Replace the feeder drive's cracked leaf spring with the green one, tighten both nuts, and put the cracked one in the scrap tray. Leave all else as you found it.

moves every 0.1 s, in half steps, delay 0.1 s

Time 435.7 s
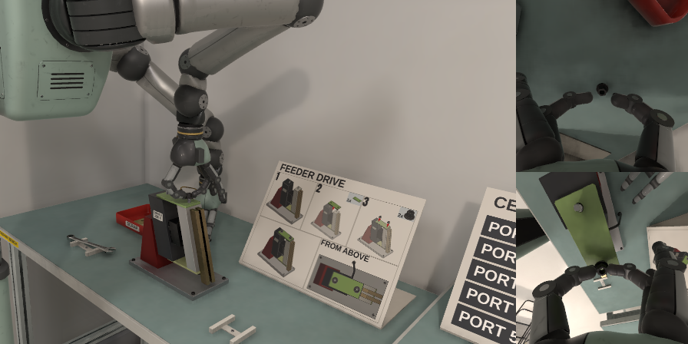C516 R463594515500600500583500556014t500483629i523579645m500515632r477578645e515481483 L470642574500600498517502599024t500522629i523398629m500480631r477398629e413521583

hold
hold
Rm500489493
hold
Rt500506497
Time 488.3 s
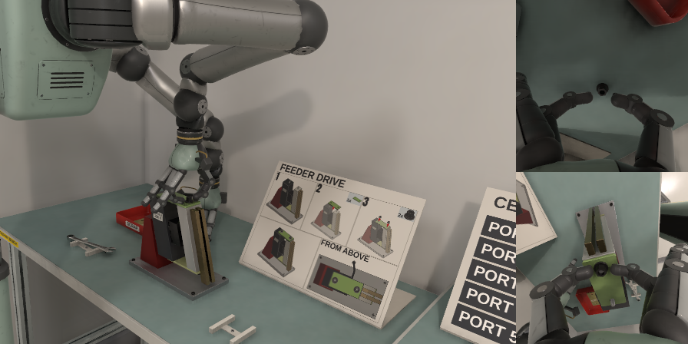C516 R463596515500600500427499431022t500479629i523599633m500519631r477601631e518493479 L470642574500600498517502599024t500522629i523398629m500480631r477398629e413522583

R498500499500398500500
R498498499500398500500
R498498499500398500500i500503498e495482506
R497498500500398500500
R499498502500398500500i500504496
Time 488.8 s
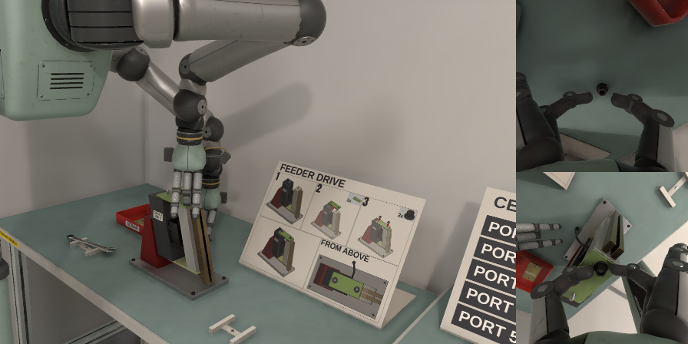C516 R463597515500600500514500401021t500480629i523598633m500519631r477601631e517489481 L470642574500600498517502599024t500522629i523398629m500480631r477398629e413522583

R498498499500398500500i500503497
R498498499500398500500e495482509
R498498499500398500500
R498500499500400500500
R497502498500400500500
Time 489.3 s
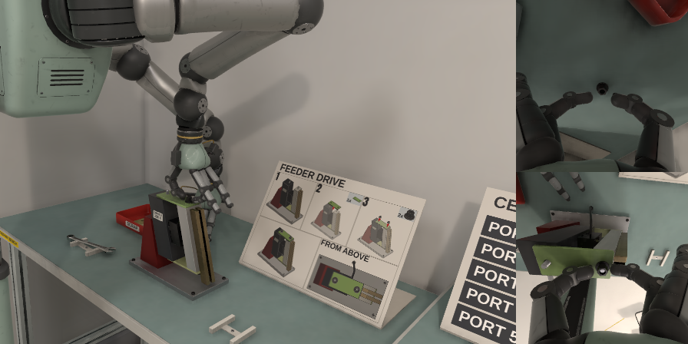C516 R463596515500600500589500455021t500480629i523602629m500519631r477601631e515484483 L470642574500600498517502599024t500522629i523398629m500480631r477398629e414521582

R497498500500398500500e492480507
R499496502500400500500
R497496500500416500500
R498496499500434500500
R498498499500462500500
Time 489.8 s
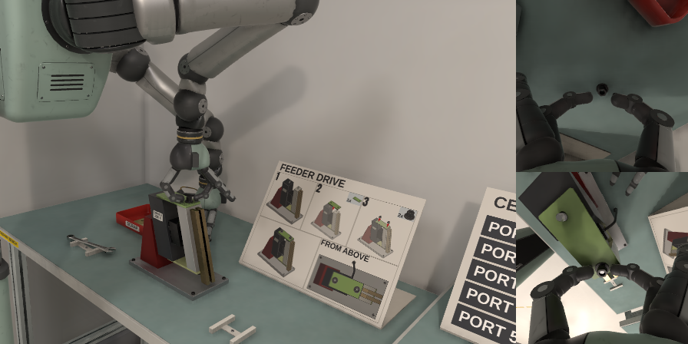C516 R463596516500600500591500542021t500480629i523602629m500519631r477601631e513480485 L470642574500600498517502599024t500522629i523398629m500480631r477398629e413522583

hold
hold
Rt500501500m500498500r500502498
Rt500505500m500495500
hold
Rm500495500
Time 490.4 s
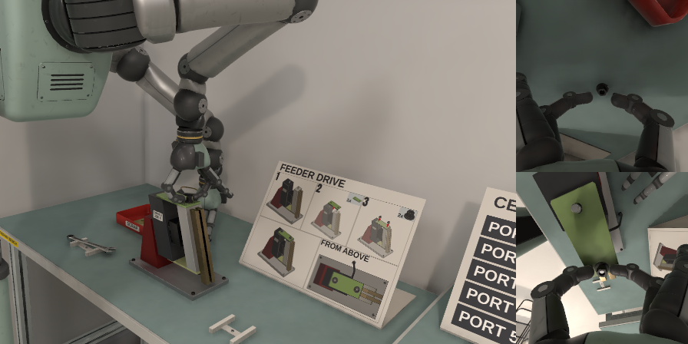C516 R463596516500600500582500557019t500481629i523602629m500517631r477600631e513479485 L470642574500600498517502599024t500522629i523398629m500480631r477398629e413522583

Rt500504500m500500499
Rt500502498i500499501m500493496r500501499
Rt500507495i500495504m500486492r500499501
Rt500509493i500494505m500482489r500495504
R497500498500502500500i500494505m500483490r500493505
R497500498500520500500t500510494i500494505m500483491r500493505
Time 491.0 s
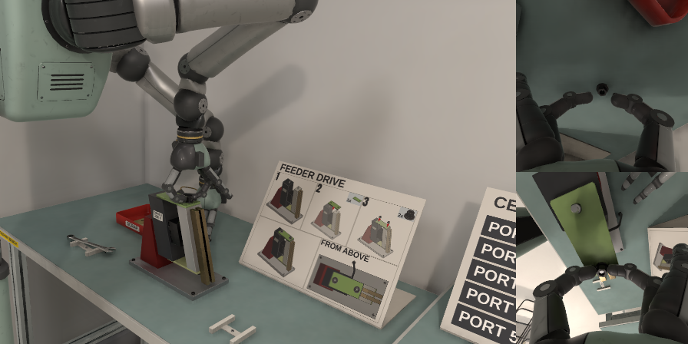C516 R463596516500600500583500556014t500483629i523598633m500515630r477597634e513479485 L470642574500600498517502599024t500522629i523398629m500480631r477398629e413522583

R498500499500546500500i500493505r500493505
R500500497500572500500i500493505m500484492r500493504e506510495
R498500496500590500500t500509495i500493504r500493504
R498500496500602500500i500493504r500495503
R497500498500602500500t500508495i500493504m500485493r500494503
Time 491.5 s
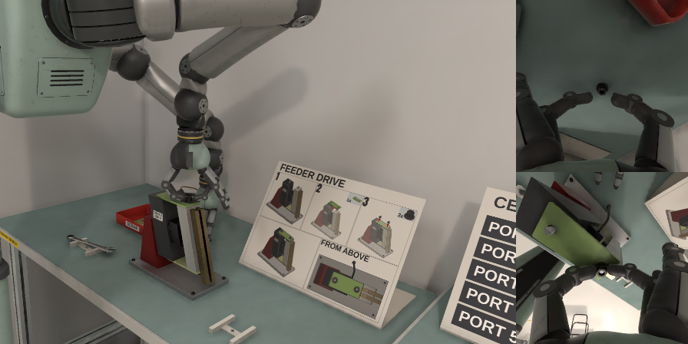C516 R464596516500600500600500501014t500483629i523588640m500515631r477586641e514481484 L470642574500600498517502599024t500522629i523398629m500480631r477398629e413521582

R495500496500604500500i500493504m500486493e505518494
R495500496500602500500i500493503m500487493
R494500498500602500500t500507495r500496502
R494500498500604500500i500496502
R494500498500602500500m500487494r500497501e502516497
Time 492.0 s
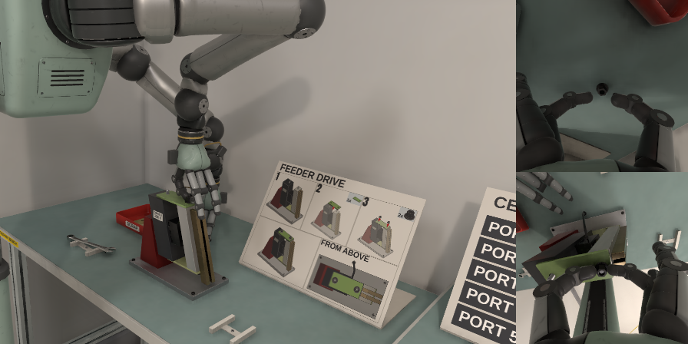C516 R464596515500600500558500418014t500483629i523579644m500515631r477580644e516486481 L470642574500600498517502599024t500522629i523398629m500480631r477398629e413521582

R494502498500602500500 Le503504500
R494502498500602500500e502516497
R494500498500602500500 Le500506500
R494502501500602500500t500509495m500487493
R496500502500604500500
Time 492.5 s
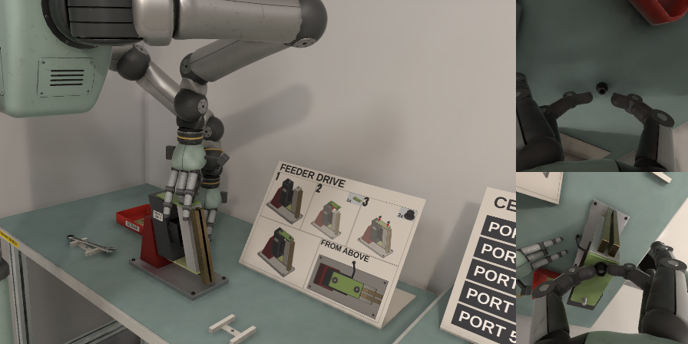C516 R463596515500600500466500406014t500482629i523577645m500514630r477578645e517490480 L470642574500600498517502599024t500522629i523398629m500480631r477398629e413521582

R496500502500602500500m500488494e501512498
R496500502500602500500
R497500500500586500500
R497500500500564500500
R497500500500538500500
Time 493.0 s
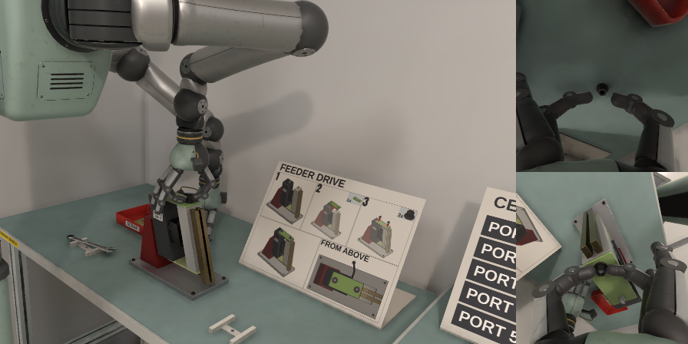C516 R463596515499600500406499465014t500482629i523577646m500514631r477578645e518494478 L470642574500600498517502599024t500522629i523398629m500480631r477398629e413522583

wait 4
Rt500505498m500493497
Rt500501500m500499500
Rt500499500m500501500
hold
Rt500498500m500502500
Rt500498500m500502500
Rt500496500m500503500
Rt500498500i500510495m500504500r500510495
Rt500499500i500515492m500503500r500514492
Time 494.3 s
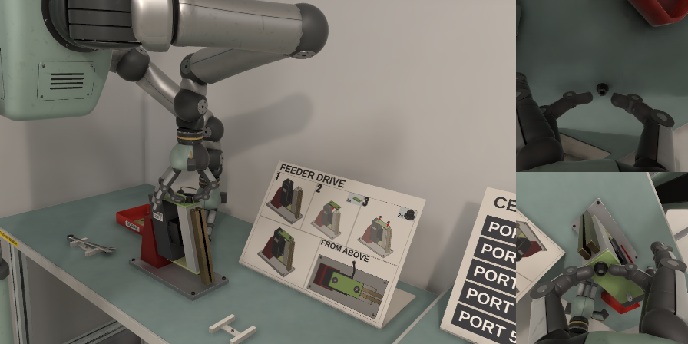C516 R463597515499600500403499475020t500479629i523578645m500517631r477578645e518495478 L470642574500600498517502599024t500522629i523398629m500480631r477398629e413522583

Ri500519488r500514492
R498500499501490498500i500516489r500513491
R498500499501468498500t500501500r500510493
R497498500500442500500i500507494r500508494e497488508
R497498500500418500500r500505496 Le504500495
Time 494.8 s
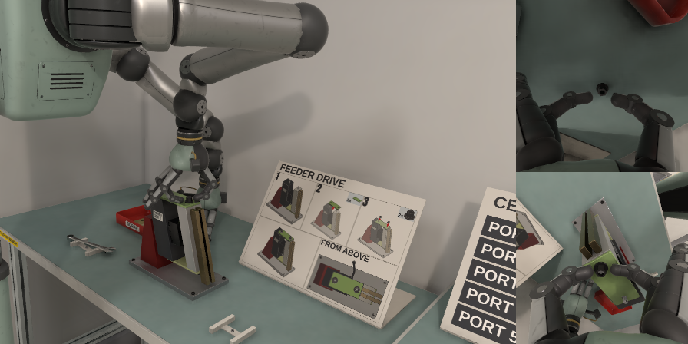C516 R463597515500600500409500459022t500479629i523600631m500519631r477597633e518495478 L470642574500600498517502599024t500522629i523398629m500480631r477398629e413522583

R498498499500404500500r500504497
R498498499500400500500i500503497r500503498
R498500496500398500500
R498498499501398498500
R499500502501398498500e495484509
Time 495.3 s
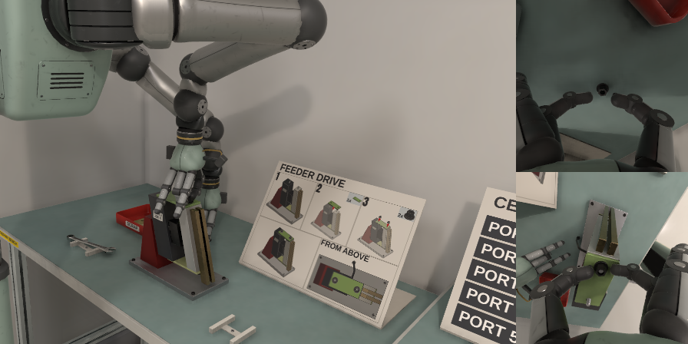C516 R463597515500600500477500403022t500479629i523600632m500519630r477603629e517491480 L470642574500600498517502599024t500522629i523398629m500480631r477398629e413522583

R499500502500400500500
R500498500500398500500
R500500497500396500500
R498498499500400500500e495482506
R498498499500398500500
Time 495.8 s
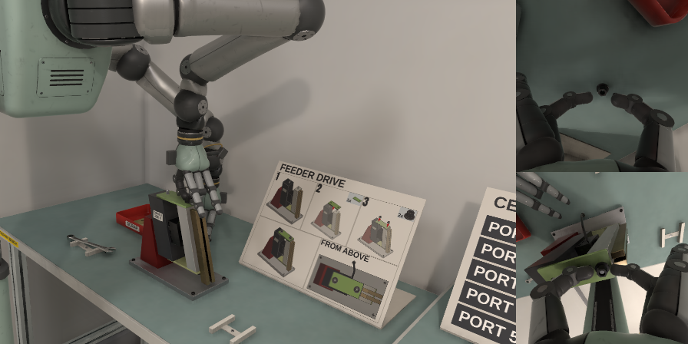C516 R463597515500600500566500425022t500479629i523600632m500519630r477602630e516487481 L470642574500600498517502599024t500522629i523398629m500480631r477398629e414521582

R497498498500398500500
R497498498500398500500
R498498499500400500500e493480509
R498500499500400500500
R497498500500406500500
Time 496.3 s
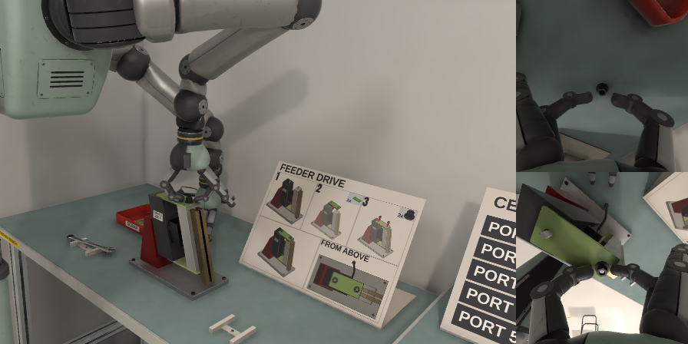C516 R463597515500600500599500511022t500479629i523600632m500519630r477602630e514482484 L470642574500600498517502599024t500522629i523398629m500480631r477398629e413521583

R498498499500426500500
R498500499500448500500
R498500499500476500500
hold
hold
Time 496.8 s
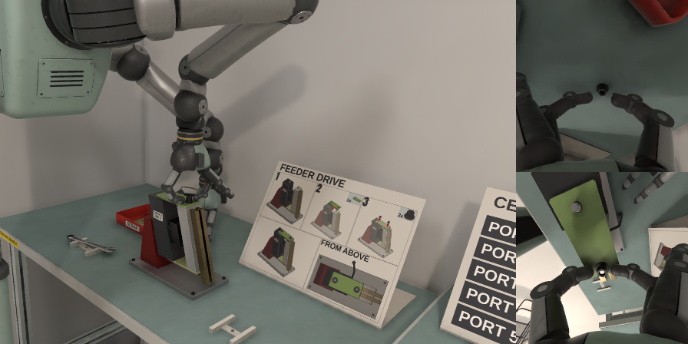C516 R463597515500600500582500557022t500479629i523600632m500519630r477602630e513480485 L470642574500600498517502599024t500522629i523398629m500480631r477398629e413521582

Rt500503500i500503497m500497500
Rt500505500m500495500
hold
Rt500504500m500495500
Rt500500499i500503497m500497498
Rt500501498i500502498m500495497r500499501
R498500499500506500500t500502498i500501499m500494497r500498502
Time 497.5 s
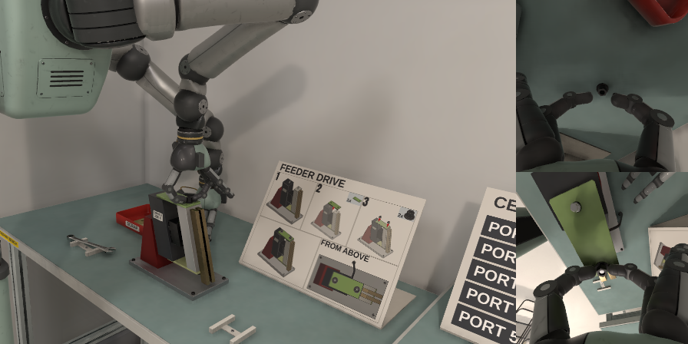C516 R463597515500600500583500556015t500483629i523599632m500516631r477602630e513479485 L470642574500600498517502599024t500522629i523398629m500480631r477398629e413521582

R497500498500518500500t500503499i500501499r500497503
R498500496500534500500i500501499
R498500496500550500500t500504499i500501500m500494498r500497502
R497500498500558500500t500504498m500493497r500497502e502508497
R497500498500562500500i500500499m500492497r500497502
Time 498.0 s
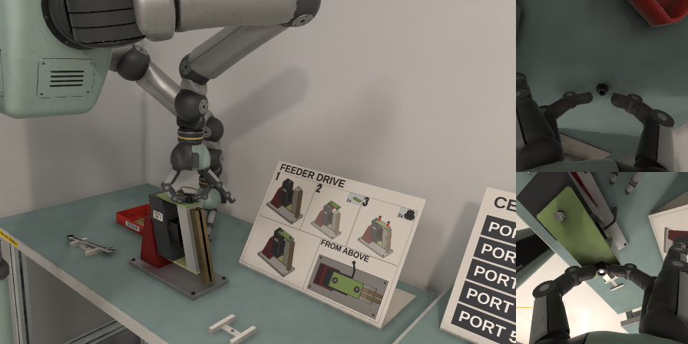C516 R464597515500600500596500530015t500483629i523597634m500515630r477598633e514481484 L470642574500600498517502599024t500522629i523398629m500480631r477398629e413521582

R498500499501562498500t500505497i500497502m500491496r500494504
R498500499501562498500i500494504m500490496r500493505
R497500500500562500500t500506497m500490495
R497500500500562500500i500494504m500489495r500494504
R497500500500560500500t500507496i500494504m500488494r500495503
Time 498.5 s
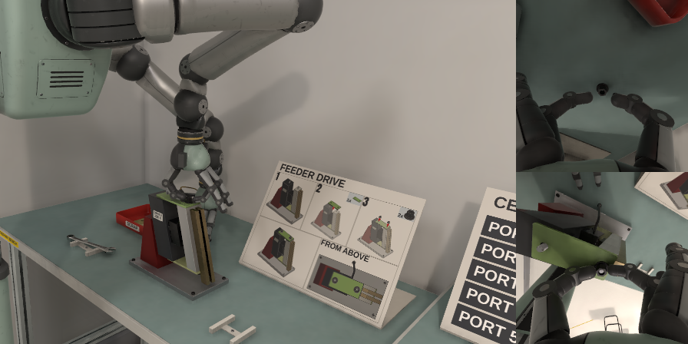C516 R464597515500600500596500472015t500483629i523592637m500515630r477591638e515484483 L470642574500600498517502599024t500522629i523398629m500480631r477398629e413521582

R497500500500560500500e502506497
R496500499500560500500t500508495i500494503m500487493r500496502
R496500499500562500500t500509495i500495503m500486493r500496502
R496500499500562500500i500495503m500485492r500495503
R496500499500560500500t500510495i500495502r500495503
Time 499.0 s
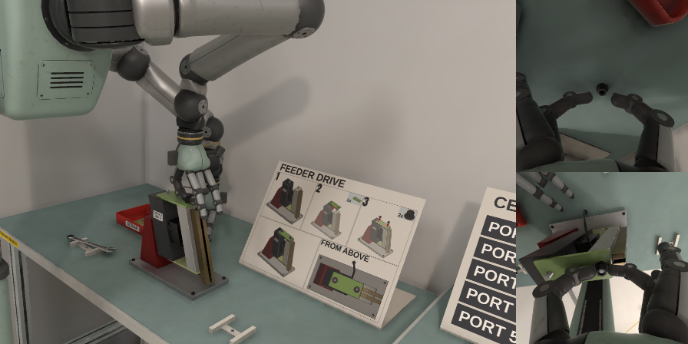C516 R463597515500600500565500424015t500483629i523584642m500515630r477584642e516486482 L470642574500600498517502599024t500522629i523398629m500480631r477398629e413521583

R497500500500560500500i500495502r500495502
R498500499500560500500
R498500499500562500500e501506498
R498500499500562500500t500509495i500499501r500499501 Le502504497
R497500500500560500500
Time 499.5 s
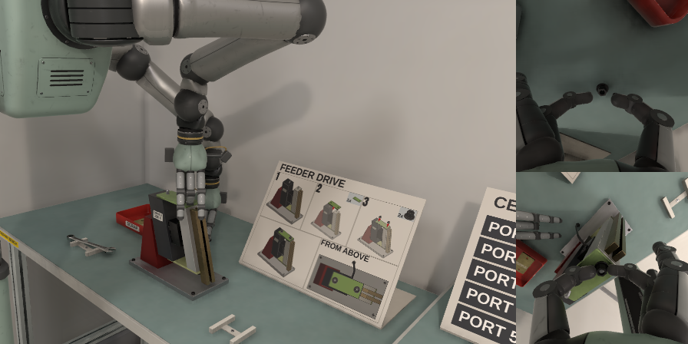C516 R463596515500600500513500401014t500483629i523579644m500515631r477579644e517489480 L470642574500600498517502599024t500522629i523398629m500480631r477398629e413521582

R498500499500560500500t500508495i500499501m500486493
R497500500498560499500e499506502
R498500499498562499500r500499500 Le504502495
R498498499500560500500
R498500499501560498500
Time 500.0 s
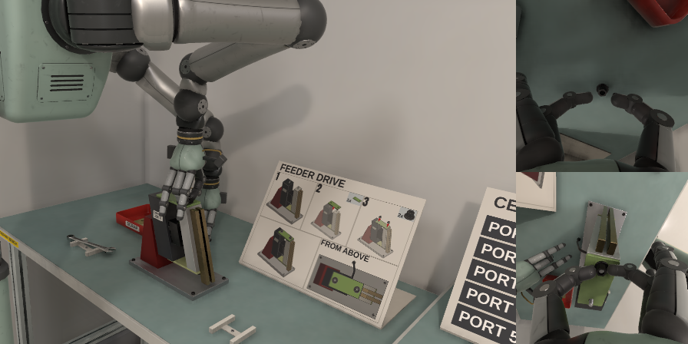C516 R463596515500600499457499410014t500483629i523578645m500515631r477578645e517491480 L470642574500600498517502599024t500522629i523398629m500480631r477398629e413522583

R498500499501562498500
R497500500500560500500m500487493
R497500500500560500500
R498498499500562500500
R498498499500556500500
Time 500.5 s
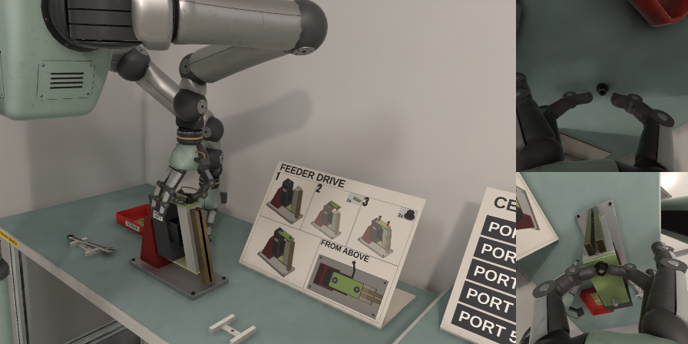C516 R463596515500600500415500448014t500483629i523578645m500515631r477577645e518494479 L470642574500600498517502599024t500522629i523398629m500480631r477398629e413521583

R498498499500546500500
R498498499500530500500
hold
hold
hold
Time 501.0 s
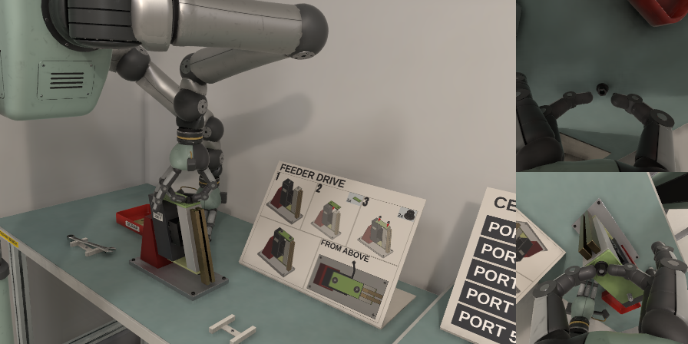C516 R463596515500600500403500475014t500483629i523578645m500515631r477577645e518495478 L470642574500600498517502599024t500522629i523398629m500480631r477398629e413521583

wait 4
Rt500504498m500493497
Rt500501500m500499500
Rt500499500m500501500
hold
Rt500498500m500502500
Rt500497500i500506497m500503500r500506497
Rt500497500i500514492m500503500r500513493
Ri500516491r500514492
Ri500515490r500517490
Ri500512491r500514491
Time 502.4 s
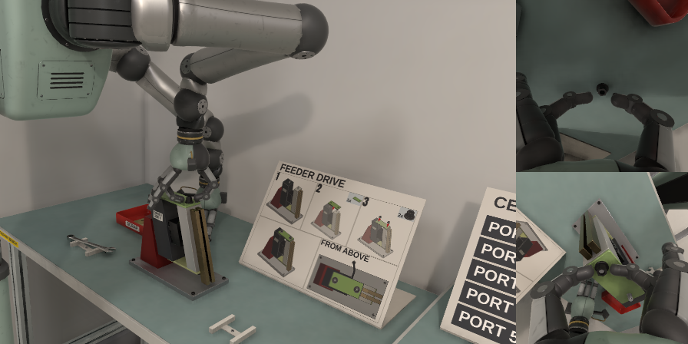C516 R463596515500600500403500475021t500480629i523592638m500518631r477589639e518495478 L470642574500600498517502599024t500522629i523398629m500480631r477398629e413521583

R497500500500490500500i500508493e498492503
R497500500500468500500i500506495r500505496 Le502504497
R498500499501442498500
R498500496500418500500e499488504
R498496499500404500500
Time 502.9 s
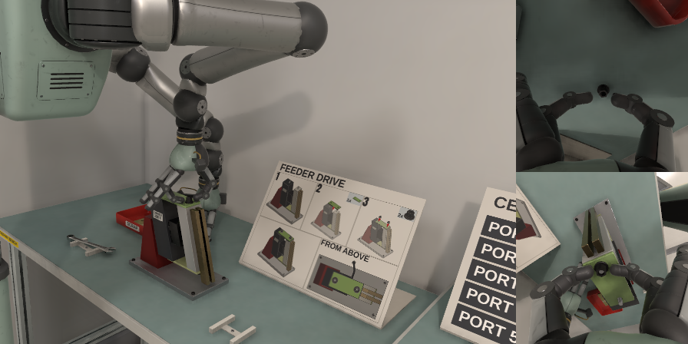C516 R463597515500600500416500446021t500479629i523602629m500518630r477602630e518495479 L470642574500600498517502599024t500522629i523398629m500480631r477398629e413522583

R498498499500400500500r500501499
R498498499500398500500
R498498499500398500500e497484508
R498498499500400500500r500502498 Le504500495
R497500498500398500500e495484506
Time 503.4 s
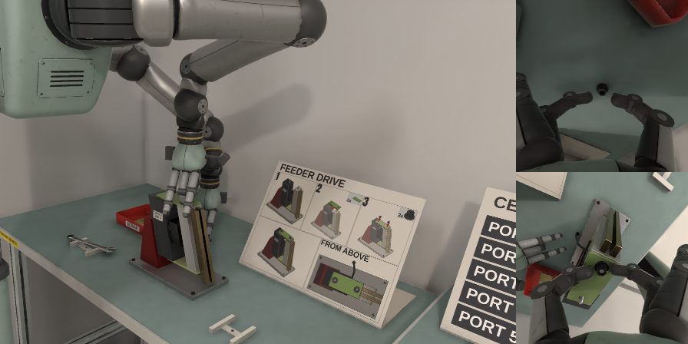C516 R463596515500600500495500400022t500479629i523603629m500518631r477601631e517490480 L470642574500600498517502599024t500522629i523398629m500480631r477398629e413521582

R495500496500396500500
R497498500500396500500
R498500499500398500500e497484508
R498500499500400500500
R498500499500398500500
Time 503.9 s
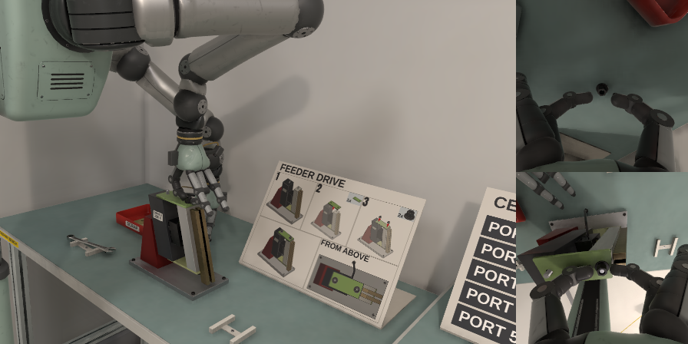C516 R463596515500600500579500439022t500479629i523603629m500518631r477601631e516486482 L470642574500600498517502599024t500522629i523398629m500480631r477398629e413521583

R498500499500398500500
R500498500500398500500e495482504
R498498499500398500500
R498498499500408500500
R498500499500426500500
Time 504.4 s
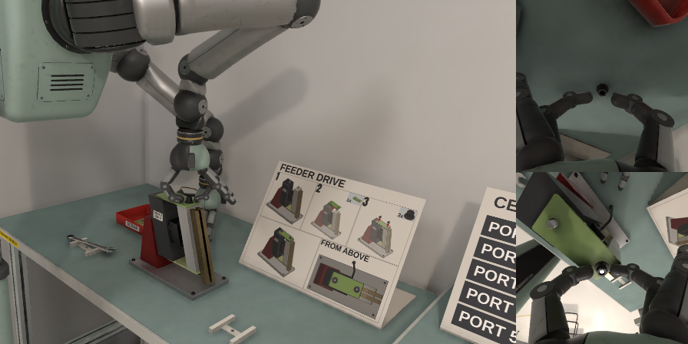C516 R463597515500600500596500529022t500479629i523603629m500518630r477601631e514482484 L470642574500600498517502599024t500522629i523398629m500480631r477398629e413522583

R498500499500450500500e496488505
R498498499500476500500
hold
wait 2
Rt500503500m500497500r500502498
Rt500505500m500495500
